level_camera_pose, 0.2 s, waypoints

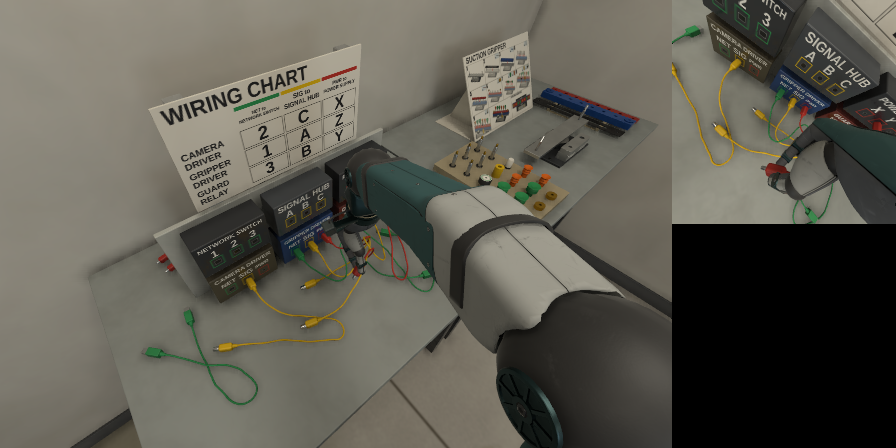R 46 544 364, 23 87 -44, -37 50 79, 3, tips 15 34 124, 16 59 125, 7 45 63. Base. Head 53 49. Camera 697, 0 75 66, 100 0 0
R511636341523587456463550579003t500500500i500500500m500500500 B500500500 E500500

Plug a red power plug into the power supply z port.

R511635344513590459473543586000t501517494i503482493
